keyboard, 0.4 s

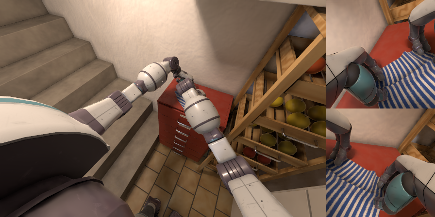R 222 661 572, -1 100 8, 94 -2 33, 26, tips 22 38 152, 30 84 154, 6 86 154. L 175 661 719, 4 100 -8, -97 2 -24, 26, tips 22 -37 152, 30 -79 153, 6 -88 154. Camera 812, 0 78 62, 100 0 0

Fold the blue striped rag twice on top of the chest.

R> a6 r4 s2 z6 thumb 0 -7 1 index 0 1 1 middle 0 -1 0 L> a6 r3 s2 z2 thumb 0 4 1 index 0 -3 1 middle 0 2 0
